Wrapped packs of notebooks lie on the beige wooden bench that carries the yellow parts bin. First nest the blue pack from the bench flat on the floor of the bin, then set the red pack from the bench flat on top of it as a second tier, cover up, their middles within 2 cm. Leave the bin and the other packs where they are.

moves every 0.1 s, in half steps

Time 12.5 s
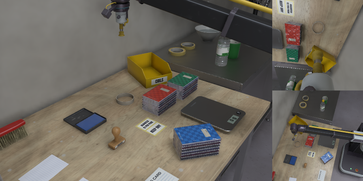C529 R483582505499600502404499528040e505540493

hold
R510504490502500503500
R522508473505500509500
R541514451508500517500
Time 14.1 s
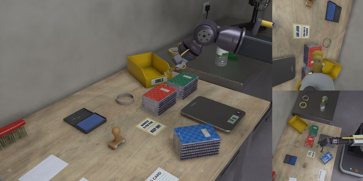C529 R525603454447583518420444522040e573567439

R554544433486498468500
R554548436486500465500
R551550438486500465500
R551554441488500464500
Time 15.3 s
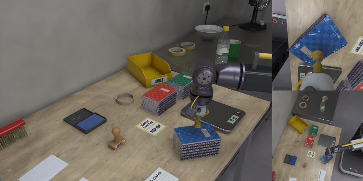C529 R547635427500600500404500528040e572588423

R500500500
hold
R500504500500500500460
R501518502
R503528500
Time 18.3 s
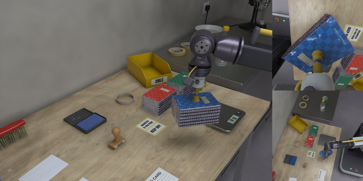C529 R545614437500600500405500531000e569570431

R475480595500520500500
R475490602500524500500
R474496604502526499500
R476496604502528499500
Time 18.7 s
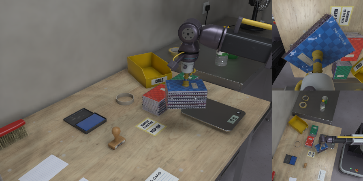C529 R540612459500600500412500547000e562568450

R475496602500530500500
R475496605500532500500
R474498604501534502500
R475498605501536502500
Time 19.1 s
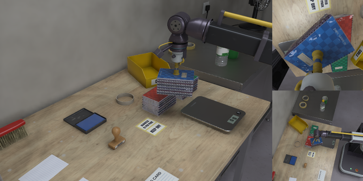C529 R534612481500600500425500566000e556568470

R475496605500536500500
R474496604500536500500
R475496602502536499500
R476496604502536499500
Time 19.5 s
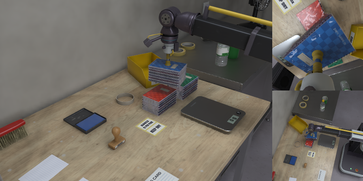C529 R529612504500600500446500584000e549567490

R475496602500534500500
R474496604500534500500
R474496604500532500500
R475496605500532500500
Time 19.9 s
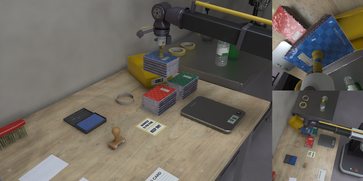C529 R523612526500600500469500595000e543567511

R475496605501530502500
R475496602501528502500
R475496602500526500500
R475498602500524500500
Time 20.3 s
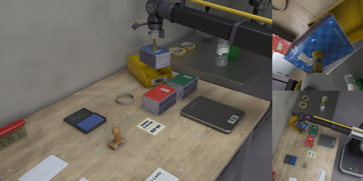C529 R518612549500600500490500599000e537567533

R477502598500522500500
R481508587500516500500
R484516565500510500500
R490522540
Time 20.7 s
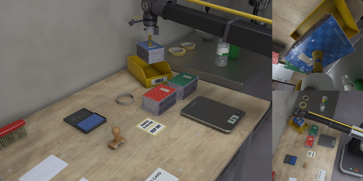C529 R513615567500600500502500600000e531569550

R496514518
hold
hold
hold
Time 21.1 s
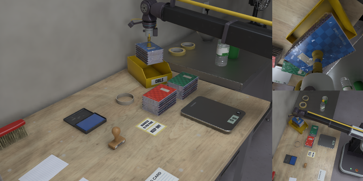C529 R513617570500600500502500600000e531571553

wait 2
R500518500
R500542500
R500568500
R500576500
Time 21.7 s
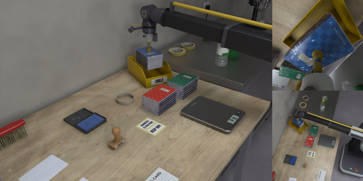C529 R513626570500600500502500600000e531579553

R502578499
R500568500
R502548499
R500524500
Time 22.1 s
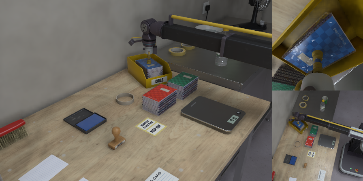C529 R513640570500600500502500600000e531592553

R502508499
hold
hold
R502506499500500500530
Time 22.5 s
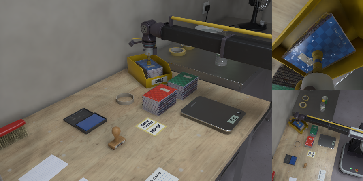C529 R513642570500600500502500600000e531593553

hold
hold
hold
hold
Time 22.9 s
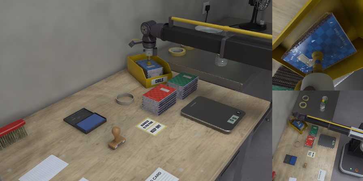C529 R513642570500600500502500600040e531594552

R500500500
R500490500
R500470500
R500450490506500505500
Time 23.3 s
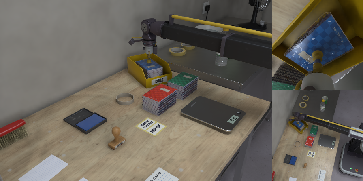C529 R513638570500600500502500600040e531591552

R504434472515500516500
R506434452521500524500
R509448443525500529500
R508466438525500529500
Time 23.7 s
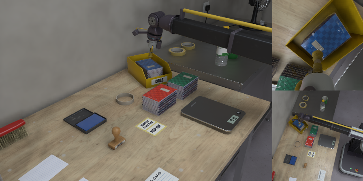C529 R514627561485598514503487599040e540581538

R507474434526500531500
R509480430524500532500
R510486427522500531500
R511490419520498530500
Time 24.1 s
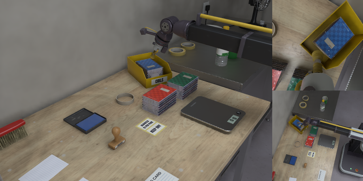C529 R516622544461586532509469595040e552581516

R511492409515498526500
R512496405504500512500
R511500409488500491500
R509506417477498477500
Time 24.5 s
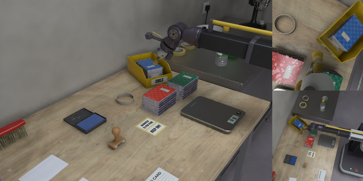C529 R518622524458586531509470595040e559583496

R508510425475498471500
R509514430474498469500
R508518431476500468500
R509524433477500467500
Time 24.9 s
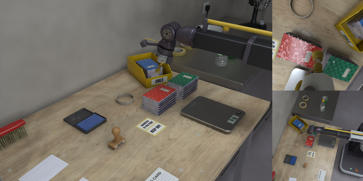C529 R520625511476596516504485599040e552580490

R509532433477500467500
R508540441480500470500
R506546455485500477500
R504538472491500485500
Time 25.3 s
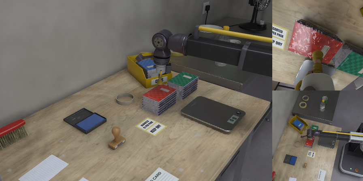C529 R522634498498600501503499600040e544585485

R501518489
hold
R500500500
hold
R500508500499500498460
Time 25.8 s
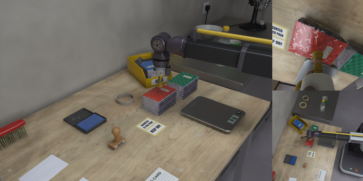C529 R522635497500600501503499600040e543588485

R502522499
R501530502
R500528500
R500524500
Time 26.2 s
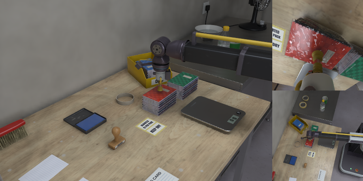C529 R522641497501600500503500600000e543592485

R500520500
R500514500
hold
R500508500500500500500
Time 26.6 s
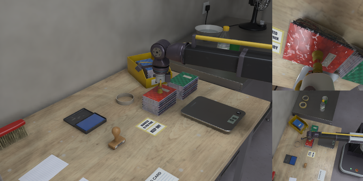C529 R522643497500600500503500600000e543594485

hold
hold
R500502500
R500494500
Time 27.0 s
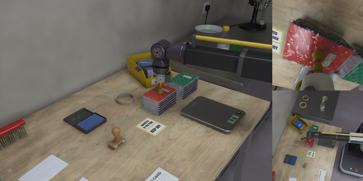C529 R522643497500600500503500600000e543594485

R500480500
R500462500
R502444499
R501432502
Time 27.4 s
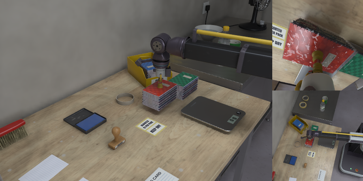C529 R522635497500600500503500600000e543588485

R501424504
R500428510
R498442514
R498456517
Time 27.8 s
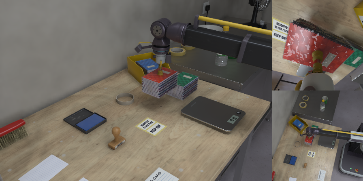C529 R522622499500600500502500600000e543576487

R499474511
hold
hold
hold
R498482514500496500500
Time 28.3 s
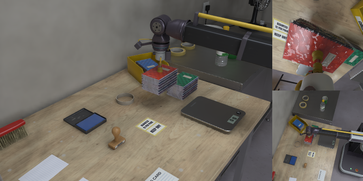C529 R521619501500600500502500600000e542573488

R497466532500488500500
R494462558500478500500
R490470573500470500500
R488480580500466500500
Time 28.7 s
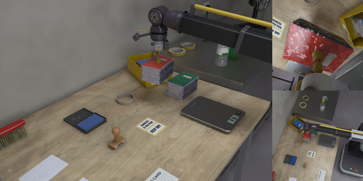C529 R520613512500600500488500599000e540568498

R491490577500462500500
R492494572500462500500
R492496569500462500500
R491496567501462502500
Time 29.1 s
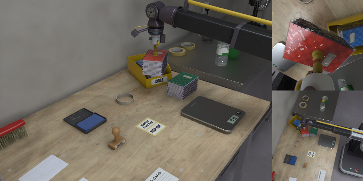C529 R518612530500600500457500590000e538567513

R492496565501462502500
R492496565500460500500
R493498566500460500500
R492498569500462500500
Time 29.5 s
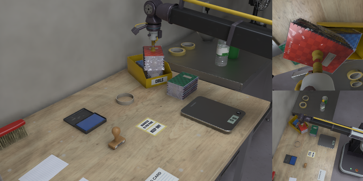C529 R516612542500600500435500576000e535567526

R491496570500462500500
R492496575500462500500
R491500580500462500500
R490510586500464500500
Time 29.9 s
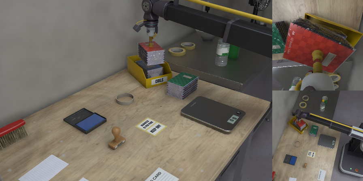C529 R514613558500600500417500555000e533567541

R489524584500470500500
R493540553501482502500
R497548520
R500540500
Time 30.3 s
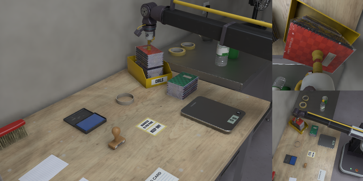C529 R513622570500600500409500542000e531575553

R502524499
R502508499
hold
hold
R500506500500500500530
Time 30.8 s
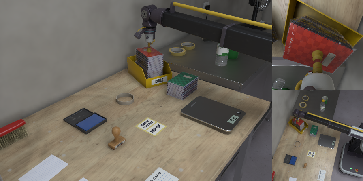C529 R513624570500600500409500542000e531577553

hold
hold
hold
hold
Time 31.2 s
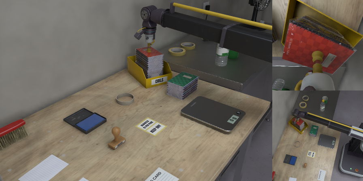C529 R513625570500600500409500542040e531578553

hold
R500498500
R500484500
R502466499501500502500
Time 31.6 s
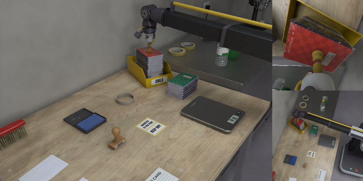C529 R513624570500600500409500542040e531577553

R504450495510500510500
R507442492519500518500
R515442486524500525500
R518450484525500526500
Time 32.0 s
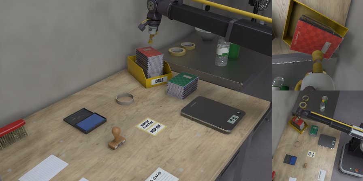C529 R514612568488599512410484542040e538567546

R523456480525500526500
R525462476524500525500
R528466474524500525500
R530468470525500526500
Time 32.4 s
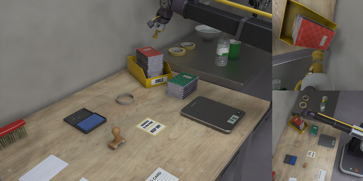C529 R519604564470591529415461537040e551563533

R533472467525500526500
R536476468525500526500
R534480469521500524500
R531484471517500519500
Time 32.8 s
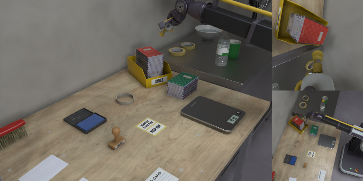C529 R528598556453576545426438527040e566565518

R518490481510500510500
hold
R500500500501500502500
hold
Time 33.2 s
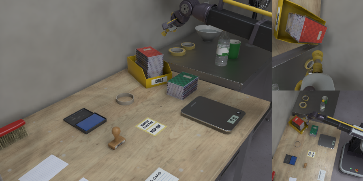C529 R529597554451573548428435525040e571566514

hold
hold
hold
R500500500
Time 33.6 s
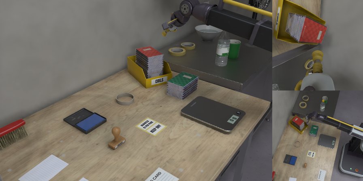C529 R529597554451573548428435525040e571566514

hold
hold
hold
hold
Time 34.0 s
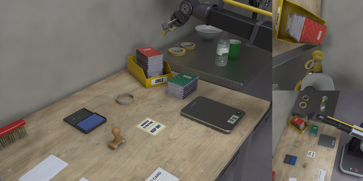C529 R529597554451573547428435525040e571566514

done
